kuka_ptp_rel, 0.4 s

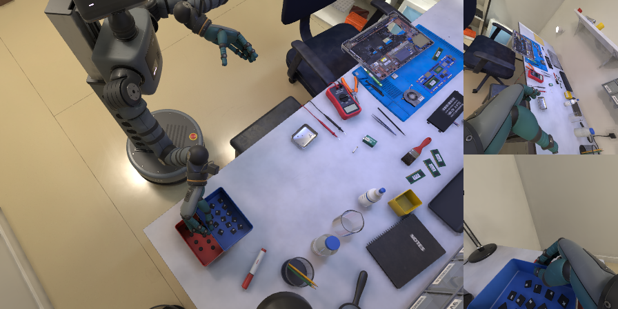R joints 26 21 28 115 -44 -96 87, 373 -559 120, 55 -57 -61, -64 -76 13, 0, tips 16 40 124, 21 53 126, 5 51 124, -12 48 121, -28 49 109. L joints 90 23 -59 134 -137 103 -13, 419 -47 271, 51 -82 -27, -76 -57 30, 96, tips 15 12 123, 21 -106 124, 4 -106 125, -13 -107 122, -28 -104 102. Torso joints 540. Camera 454 -682 1016, -3 38 -92, 100 9 0

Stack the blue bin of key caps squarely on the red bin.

R: PTP_REL {A1 -8.53, A2 2.28, A3 13.12, A4 3.39, A5 9.76, A6 4.92, A7 -3.49}
L: PTP_REL {A1 -0.17, A2 0.16, A3 -0.06, A4 0.03, A5 -0.12, A6 -0.18, A7 -0.05}
